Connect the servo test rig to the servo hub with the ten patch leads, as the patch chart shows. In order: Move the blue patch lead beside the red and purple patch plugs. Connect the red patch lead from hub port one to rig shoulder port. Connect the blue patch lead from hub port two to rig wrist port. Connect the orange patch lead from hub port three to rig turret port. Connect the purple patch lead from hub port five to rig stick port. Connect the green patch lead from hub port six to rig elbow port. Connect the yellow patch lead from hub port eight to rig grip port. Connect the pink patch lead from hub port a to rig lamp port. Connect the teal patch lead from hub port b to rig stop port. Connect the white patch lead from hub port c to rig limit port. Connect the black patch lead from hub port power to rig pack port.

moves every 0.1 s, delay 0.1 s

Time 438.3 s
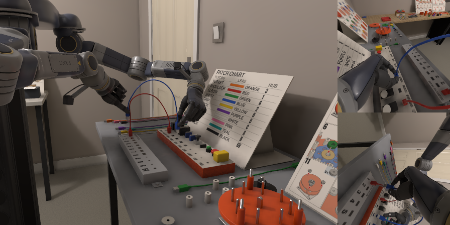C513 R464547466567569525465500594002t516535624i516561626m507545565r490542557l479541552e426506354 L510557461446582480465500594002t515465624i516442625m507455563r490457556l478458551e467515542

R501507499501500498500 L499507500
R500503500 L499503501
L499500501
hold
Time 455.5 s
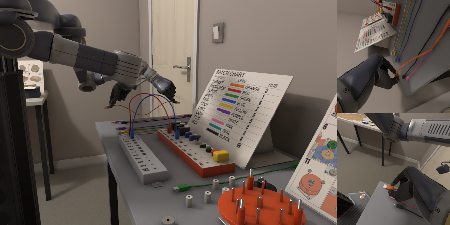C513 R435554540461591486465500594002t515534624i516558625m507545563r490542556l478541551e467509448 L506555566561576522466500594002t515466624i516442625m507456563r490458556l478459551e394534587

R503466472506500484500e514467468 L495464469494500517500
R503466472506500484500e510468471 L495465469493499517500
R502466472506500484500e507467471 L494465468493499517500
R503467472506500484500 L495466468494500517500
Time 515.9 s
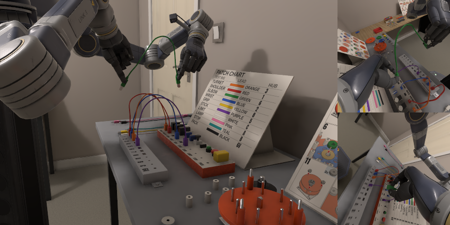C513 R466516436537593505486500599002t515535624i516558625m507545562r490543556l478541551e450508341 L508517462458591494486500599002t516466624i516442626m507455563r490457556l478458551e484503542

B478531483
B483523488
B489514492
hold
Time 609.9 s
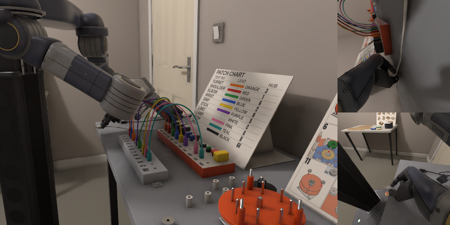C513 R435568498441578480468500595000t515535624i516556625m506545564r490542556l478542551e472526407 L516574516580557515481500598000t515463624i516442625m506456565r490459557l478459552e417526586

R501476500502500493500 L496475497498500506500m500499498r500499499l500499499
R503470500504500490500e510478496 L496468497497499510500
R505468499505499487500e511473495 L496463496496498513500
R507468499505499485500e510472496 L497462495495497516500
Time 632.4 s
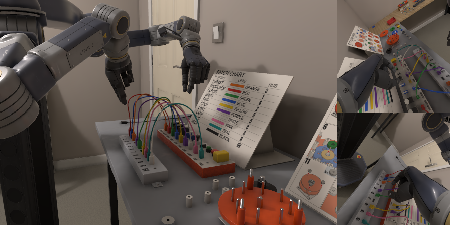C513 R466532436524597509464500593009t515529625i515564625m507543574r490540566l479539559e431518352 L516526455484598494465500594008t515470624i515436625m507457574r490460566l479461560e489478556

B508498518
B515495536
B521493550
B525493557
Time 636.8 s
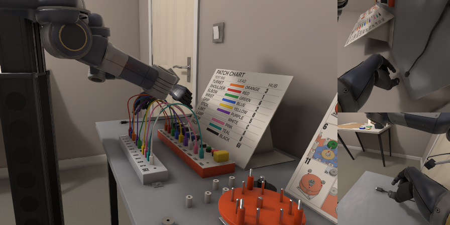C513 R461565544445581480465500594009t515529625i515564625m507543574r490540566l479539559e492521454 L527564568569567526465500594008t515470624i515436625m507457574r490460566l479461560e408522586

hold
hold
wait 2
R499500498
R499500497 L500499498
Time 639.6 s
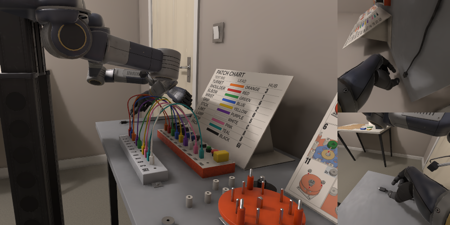C513 R457568542443580479465500594009t515529625i515564625m507543574r490540566l479539559e498509455 L528567568573563526466500594008t515470624i515436625m507457574r490460566l479461560e407527583

R487515494500500501500t500506500i500497500 L501516501502500496500t500496500i500504500
R492511496i500496500 L501512500501500498500t500495500
R495507497t500506500i500496500 L500508499t500495500i500505500
R498504498500500500500t500506500i500495500 L500503499t500495500i501505500
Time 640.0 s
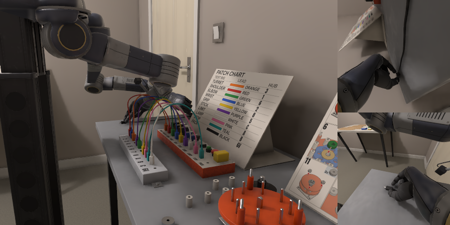C513 R451574540441578478466500594004t515533625i515562625m507543574r490540566l479539559e497513453 L529574569577557527466500594004t515467624i515439625m507457574r490460566l479461560e406535577

R499501499t500505500i501495500 Lt500499500i501505500
Rt500504499i501497499 Lt501495498i501505498
Rt500509496i501492497m500500498r500500498l500500498 Lt501490496i501509496m500500497r500500498l500500498
Rt501514494i502487495m500500497r500500497l501500497 Lt502485495i502513495r500500497
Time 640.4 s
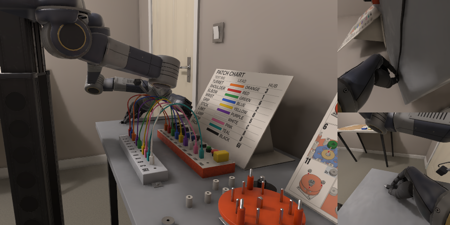C513 R451575540441578478466500594001t516536625i516560626m507543574r490540566l479539559e497513453 L529575569577557527467500594001t515466625i516442626m507457574r490460566l479461560e406536577

Rt500514494i502487495m500500497 Lm500500497l501500497
Rt500512496i502488496m500500497r500500497l501501497 L499499499m500500497r500500497
Rt499508498i501493498m500500497r500500497 Li502513495m500500497r500500497l501499497
Rt499506498i501494498m500500497l500500498 Lm500500497r500500497
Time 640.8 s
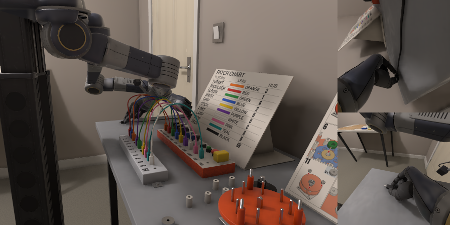C513 R451575540441578478466500594000t516537624i516559625m507544571r490540562l479540556e497513453 L529575569577558527467500594000t515464624i516442625m507456570r490460563l479461557e406536577

Rt499507498i501493498m500500497r500500497l500500498e497510499
Rt499509497i501492497m500500497l500500498e495518496 Lm500500497r500500497l500500498
Rt500507498i501494498m500500497r499501498l500501498e494519495
R499500499m500501498e492521496 Lm500500497r499499498l500500498
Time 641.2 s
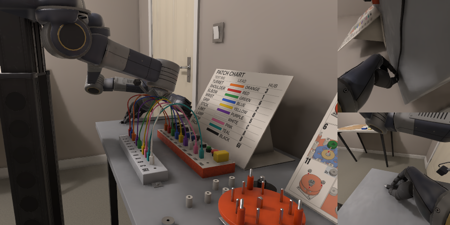C513 R451575540441578478466500594000t516537624i516559625m507544567r491540559l479540553e496517452 L529575569577558527467500594000t515464624i516442625m507456567r491460559l479460554e406536577

Rt499508498i501492498r500502499e490522497
Rt499507498i501493498e489520498
Rt499509497i501491497m500500499e488519499 Lm500499498r500499499l500499499
Rt500510497i502490497r499501499l500501499e487519499
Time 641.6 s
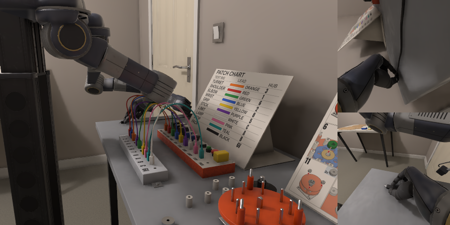C513 R451575540441578478466500594000t516537624i516559625m507545565r490542557l479541552e492526450 L529575569577558527467500594000t515464624i516442625m507456564r490460558l479460552e406536577

Rt500508497i502491497m500500499e486518500
Rt500510497i502490497m500500499e485517501 Lr500499499l500499499
R499499499t500511496i501489496e488512502 L499498499
R499497499t500510497i501490497r500500499e493506502 L499496499
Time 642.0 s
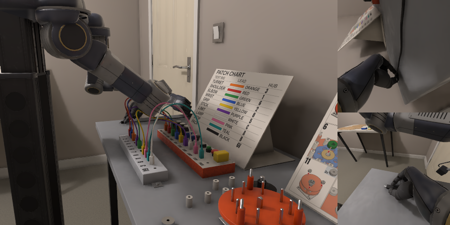C513 R451575540441578478466500594000t516537624i516559625m507545564r490543557l478542551e486534450 L529575569577558527467500594000t515464624i516442625m507455562r490459557l478459551e406536577

R499492499t500508498i501492498e498501501 L498492499
R500485499501500498500t500506498i501494498 L497485498500500502500
R500477497502500495500m500500501r500500501l500500501 L495477495498500505500e501476518
R500471493503500492500 L492471489497500508500
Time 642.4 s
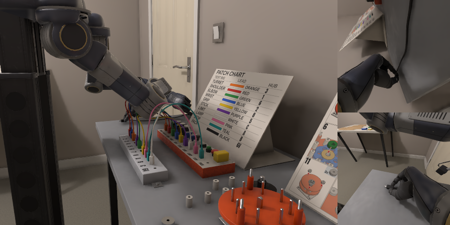C513 R451572540442579479466500594000t515537624i516559625m507545563r490543556l478542551e485535450 L528572569576559527467500594000t515464624i516442625m507455562r490458556l478458551e406533579

R500467487504500489500t501507498i501493498l501499501 L488466482496500511500
R501465481505500486500t501509498i501491498 L486464475495500514500
R501465476506500484500t501510497i501490497m499500499r500500499l500500499 L484464470494500516500e513451521
R501465474506499484500t501511496i502488496 L483465466494499516500e516451517
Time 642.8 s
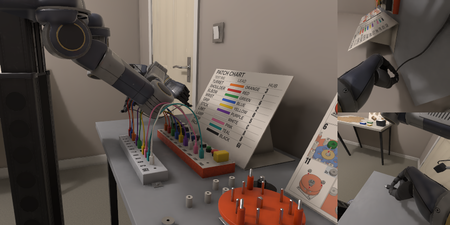C513 R452558535456588484466500594000t515537624i516559625m507545564r490543557l478541552e491533444 L523558561566572523467500594000t515464624i516442625m507455562r490458556l478458551e408516589

R500466472506499484500t501513496i502487495m500500499 L483465465494499517500e519455513
R500466472506499484500t502514495i503486495r500501499 L483466465493500517500e520461509
R501466472505500484500 L483466465493500517500
R501467472505500484500e516477491 L483466465494499517500
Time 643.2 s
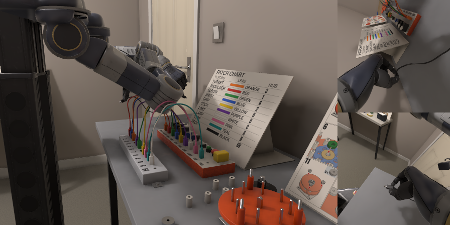C513 R454543523479598493465499594000t515537624i516559625m507545563r490543556l478542551e497527437 L515544546545588516466500594000t515464624i516442625m507455562r490458556l478458551e416495595

R500470474505499485500 L484468467494499515500
R500473477504499487500 L486472471495500513500
R500479482503500490500 L489479478496500511500
R499487488502500494500 L493486486497500507500e511486498
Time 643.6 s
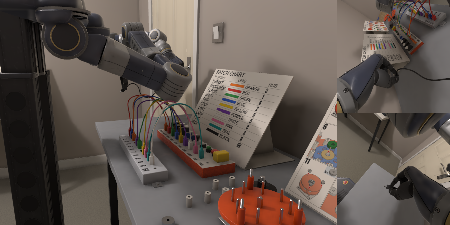C513 R455530513502600501465500594000t515537624i517559625m507545563r490543556l478542551e503518434 L508530532524597509465500594000t515464624i516442625m507455562r490458556l478458551e425483595

R499493493501500497500 L496493492498500504500e506492499
Rt502509497i500491497
Rt501506498i499494498 L499499498500500500500
Rm500500501r500499501l501500501
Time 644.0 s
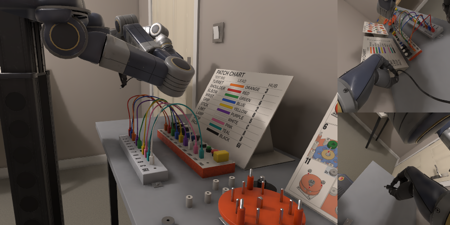C513 R456526509508600503466500594000t515537624i517559625m507545563r490543556l478542551e504515433 L505527528516599506465500594000t515464624i516442625m507455562r490458556l478458551e428479595

hold
R499499499t502507498m500500502r500499501 B500500498
B499500488
B498499472
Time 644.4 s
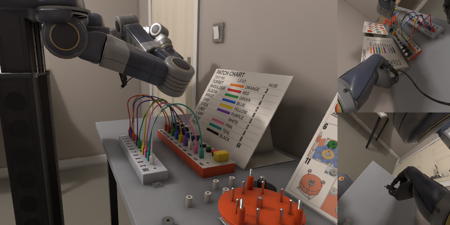C513 R456527509508600503466500594000t516536624i516559625m507545564r490542557l478542552e504515433 L506527528516598506465500594000t515464624i516442625m507455562r490458556l478458551e429479595

B497498457
B496498445
B496498437
B496497435
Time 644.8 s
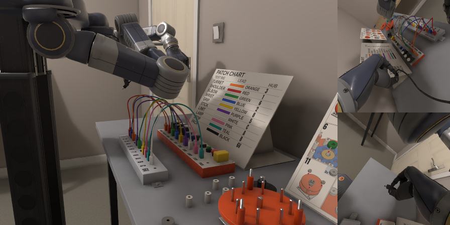C513 R460526503508600502477500597001t516536624i516559625m507545565r490542557l478542552e498515421 L511527515517598504477500597000t515464624i516442625m507455562r490458556l478458551e443479591

R499500500 B496497438
Rt500507498r500500501l500499501 B496498445
B497499457
B498499474
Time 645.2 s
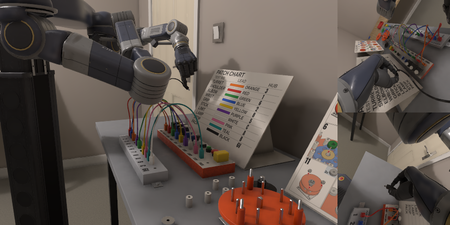C513 R464527492509600500496500600000t516536624i516559625m507545565r490542557l478541552e487515404 L517527494517598501496500600000t515464624i516442625m507455562r490458556l478458551e464479581

B499500490
hold
hold
hold
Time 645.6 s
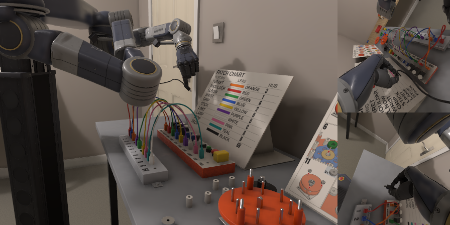C513 R464527489509600500501500600000t516536624i516559625m507545565r490542558l478541553e483515401 L517527489517598500501500600000t515464624i516442625m507455562r490458556l478458551e469479579

hold
hold
hold
R499500499 L499499499
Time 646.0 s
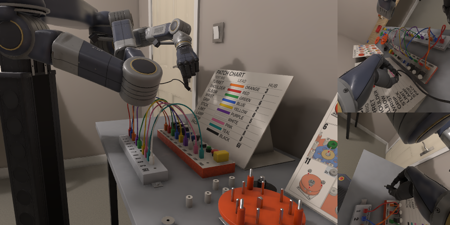C513 R465527489509600500501500600000t516536624i516559625m507545565r490542558l478541553e483515401 L518527489517598500500500600000t515464624i516442625m507455562r490458556l478458551e469479579

R500500494500499499500 L500500494500499501500
R500500486501498497500 L502500486500498503500
R502501474501497495500 L506501474499496506500
R504503463501495493500 L508502464498495508500e535492478
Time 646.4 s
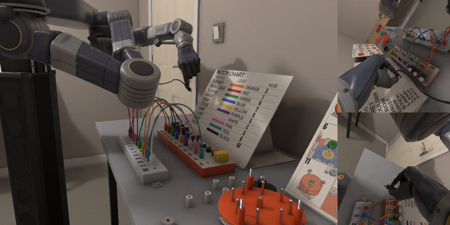C513 R465527485512599501499499600000t516536624i516559625m507545565r490542558l478541553e482516398 L518527485514599500498500600000t515464624i516442625m507455562r490458556l478458551e472478577

R506504454501493491500 L510502455498494509500e542499471
R506504448501493490500i501493497 L512503450498493511500e546507464
R506504446502493490500 L513503448498492512500e543506461
R506504447502492490500t500508497i501491497m500500499r500501499l501501499 L512503448498492511500
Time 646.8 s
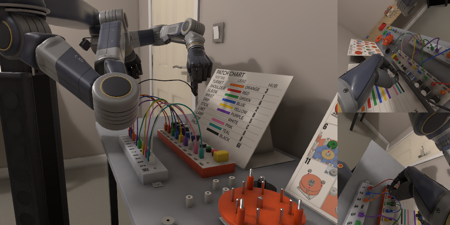C513 R469528464525597505489498599000t516536624i516559625m507545565r490542558l478541553e473523378 L523528464498600498488502599000t515464624i516442625m507455562r490458556l478458551e490477565

R506504447501492490500t501510497i502490497r500501498 L511503448498492511500
R507504447501492490500t501511497i502489497m500500498l500501499 L512503449498492511500e529505455
R507504446501492490500t501513496i502487496 L513503449497493511500e525505453
R507505447501492490500t502514495i502486495l500500499 L512504449497493511500
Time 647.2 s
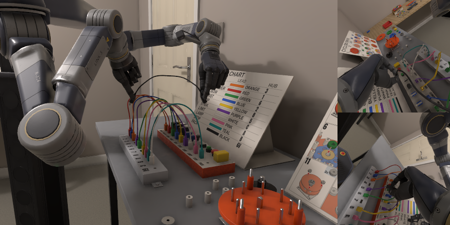C513 R473530441539591512477497597000t515537624i516559625m507545564r490543557l478542552e448535361 L529530441480598494476501597000t515464624i516442625m507455562r490458556l478458551e505479545

R507506451501493490500 L510508453497493511500
R508508457501494491500e456516504 L508513459497494511500
R508512467501496491500e462512506 L504520467497495511500
R507516476501497492500e466511509 L500528474496497511500
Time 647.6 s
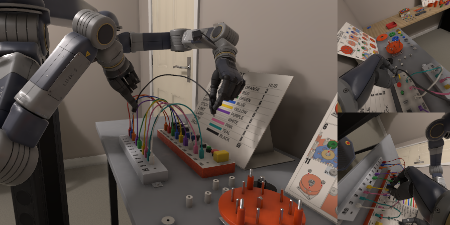C513 R477533421551584519467499594000t516537624i516559625m507545563r490543556l478542551e424545360 L532534421464592488467500594000t515464624i516442625m507455562r490458556l478458551e513485526

R508519485502499492500t501512497i502488496e472514516 L496534481496498510500
R508520490502500492500t500507498i501493498e477518525 L493537486496499509500
R508521493502500492500t501509497i501491497e481519531 L493536491496500508500
R507521494502500492500t501511496i501490496 L495531494497500506500
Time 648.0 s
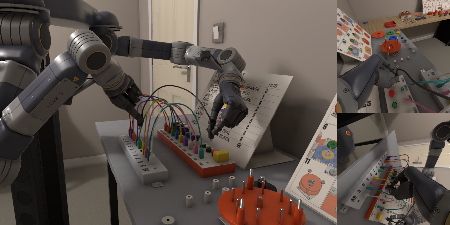C513 R481541414561576523465500594000t515536625i516559625m507545563r490543556l478542551e410552368 L530550412450585482465500594000t515464624i516442625m507455562r490458556l478458551e514498516

R506519494502500493500t501509497i501491497 L496525496
R505516495502500494500t501511497i502490497 L497519498
R504511497501500496500t501509497i501491497 L498512500500500500500
R502506498501500498500t501506498i501494498 L499506501
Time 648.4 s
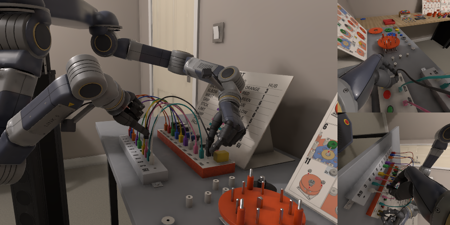C513 R484549412569568526465500594000t515537624i516559625m507545563r490543556l478542551e404559382 L529560410446582481465500594000t515464624i516442625m507455562r490458556l478458551e512508513

R500503500m500500501r500500501l501500501 L500502501
hold
Rm500500502
hold
hold
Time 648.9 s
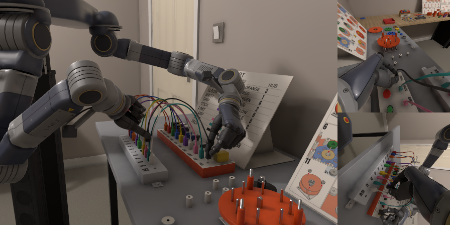C513 R485550411569567526465500594001t516536624i516559625m507545565r490543557l479542552e403560385 L529561410446582481465500594000t515464624i516442625m507455562r490458556l478458551e512509513

hold
Lt503487495r499499500
R500500501 L499499502
Le501498500
R499499501
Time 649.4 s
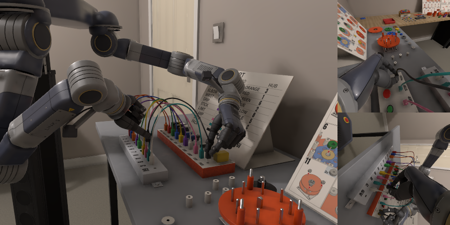C513 R485550412569567526465500594001t516536624i516559625m507545565r490543557l479542552e404560385 L529561410446582481465500594000t516464624i516442625m507455562r490457556l478458551e512509513

hold
hold
hold
Re493494488
Re486487474
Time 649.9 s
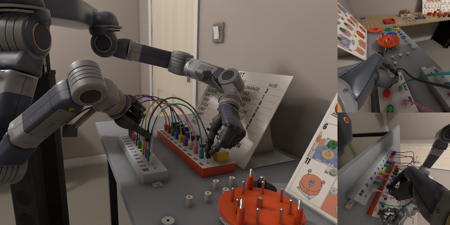C513 R485550412569567526465500594001t516536624i516559625m507545565r490543557l479542552e404560385 L529561410446582481465500594000t516464624i516442625m507455562r489457556l478458551e512508513

Re484482467
R499500501500500499500e485479466
Re486476466
Re488473466
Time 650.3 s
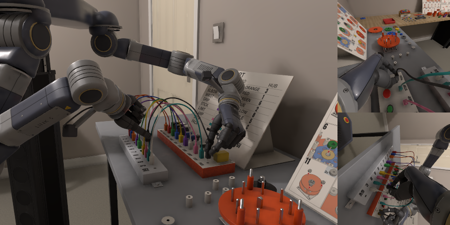C513 R485550412570567526465500594001t516536624i516559625m507545565r490543557l479542552e397553372 L529561410446582481465500594000t516464624i516442625m507455562r489457556l478458551e512508513

Re490470467
Re493469469
Re495467470
Re497465472
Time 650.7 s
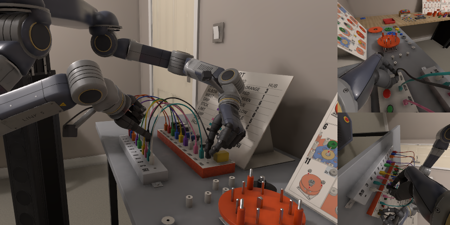C513 R485550412570567526465500594001t516536624i516559625m507545565r490543557l479542552e392540357 L529561410446582481465500594000t516464624i516442625m507455562r489457556l478458551e512508513

Re499463475
Re501463477
Re504463479
Re507463482
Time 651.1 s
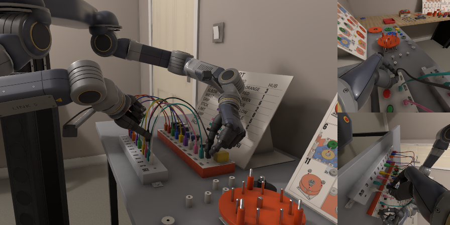C513 R485550412570567526465500594001t516536624i516559625m507545565r490543557l479542552e391523345 L529561410446582481465500594000t516464624i516442625m507455562r489457556l478458551e512508513

Re506472488
hold
hold
hold
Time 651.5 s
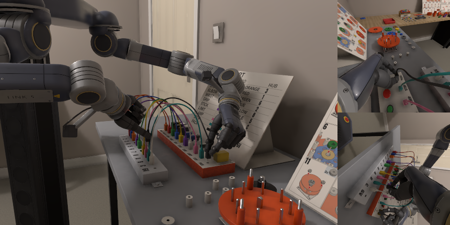C513 R485550412570567526465500594001t516536624i516559625m507545565r490543557l479542552e393512340 L529561410446582481465500594000t516464624i516442625m507455562r489457556l478458551e512508513

hold
hold
L499501502497500499500t501487496
L499502502494500498500
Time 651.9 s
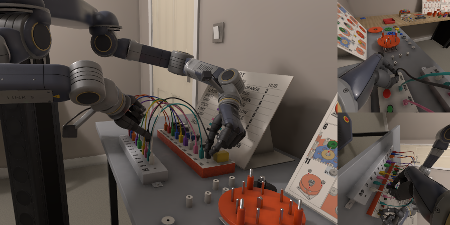C513 R485550412570567526465500594001t516536624i516559625m507545565r490543557l479542552e393512340 L529561410447582480465500594000t516464624i516442625m507455562r489457556l478458551e512508513

L499502502
L499502502
L499503501
L499504501
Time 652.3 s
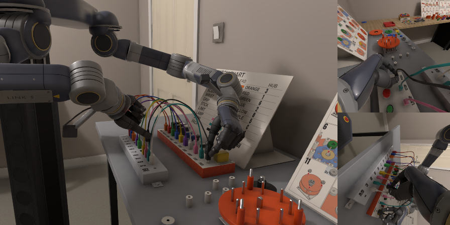C513 R485550412570567526465500594001t516536624i516559625m507545565r490543557l479542552e393512340 L529563411448582476465505594000t515464624i516443625m507455562r489457556l478458551e511511515

L499504501
hold
hold
Lt501483494i502515494m499500501
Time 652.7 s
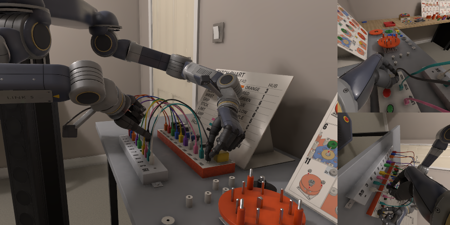C513 R485550412570567526465500594001t516536624i516559625m507545565r490543557l479542552e393512340 L529563411448582476465505594000t516464624i516443625m507455562r489457556l478458551e511512515

L498504501t502475489i504523489l500500501
L498505501t503473488i505524488
L498507501i505525488
L498508501t502474489l501500500
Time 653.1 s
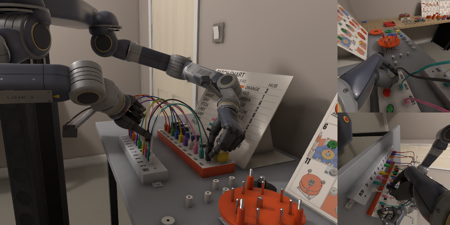C513 R485550412570567526465500594001t516536624i516559625m507545565r490543557l479542552e393512340 L529564411448582476465505594000t516463624i516443625m506455563r489457556l478458551e511512515

L498510501
L497513502
L497515502
L497515502
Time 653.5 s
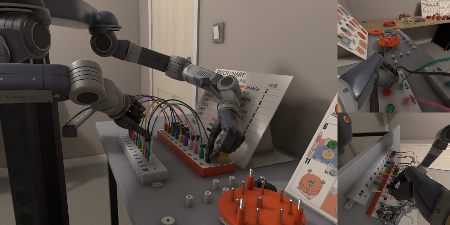C513 R485550412570567526465500594001t516536624i516559625m507545565r490543557l479542552e393512340 L529566411448582475465506594000t517463624i516443625m506455563r489457556l478458551e511513515

hold
hold
R501501498t500507498i501492497l500500501 L498509501t500480492i503519492
R502501496t500508498i501491497m500500499 L498507501t500493498i501507498
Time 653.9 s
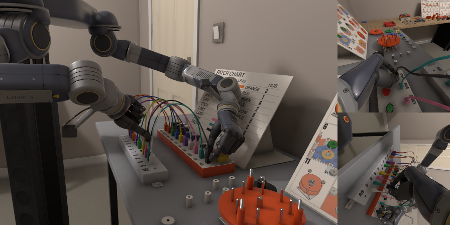C513 R485550412570567526465500594001t516536624i516559625m507545565r490543557l479542552e393512340 L529566411448581475465506594000t518463624i516443625m506455563r489457556l478458551e510514514

R504502493500500499500t500509498r500500499l500500499 L499504500t500501500i500499500e501497499
R505503490501500498500m500500498 L499501499t500502500i500498500e501497498
R505504489t501509497 L499499499t499503500i500497500e501497498
R505504489500500498500 L499497500t499502500i499496500
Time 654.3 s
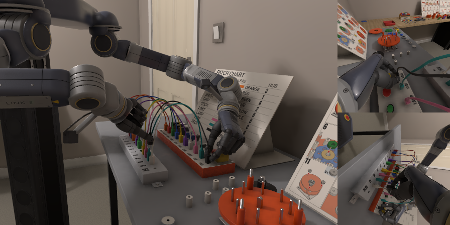C513 R487552408571565527465500594000t515537625i516559625m507545564r490543557l478541551e392514341 L529566411448582476465505594004t518467624i516441625m506455563r489457556l478458551e511513514

R505505489500500498500 L501494501i499498500
R505505490 L503490502t500501499
R504508493500500499500 L507483504
R502511496e501505502 L510476506501500500500
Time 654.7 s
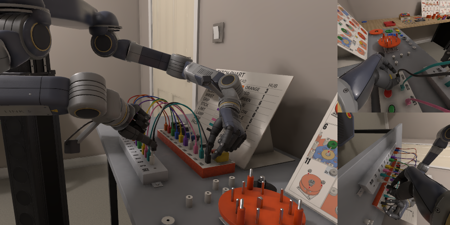C513 R489554403572564527465500594000t515537624i516559625m507545563r490543556l478541551e392517342 L530563411448582476465505594007t518469624i515439625m506455563r489457556l478458551e511512514

R501514498500500499500e501505502 L510470507503500501500t499501500i500499500m500501504r500501504l500500502
R500515500 L508467506503500502500t498501501i500498500m500500505l501502505
R499511501 L505473504502500501500t498501501m500502505r501503504l500501503
R499507500 L503482503m500500506r500501505l501502504
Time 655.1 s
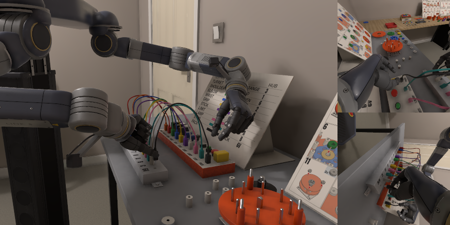C513 R490560402573563527465500594000t515537624i516559625m507545563r490543556l478541551e391520343 L535550413447582479465501594009t516470624i516437625m506456567r490458560l478459555e513504514

R499503501 L501491502501500500500t499501500i500499500m500500505r500501505l500501504
Lm500499504r500499503l501501503
Lr500500502l500500502
Lm500500502
Lm500500501
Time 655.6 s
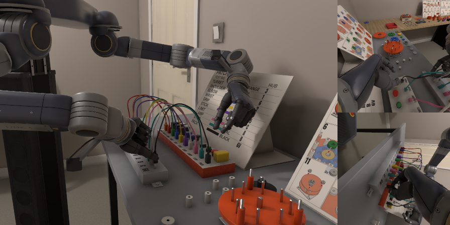C513 R490562402573563527465500594000t515537624i516559625m507545563r490543556l478541551e391521344 L535547413447582480465500594010t515471624i516435625m506456573r490460565l478461559e514501514

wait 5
R499501500
R499502499
R499503499
R499503500
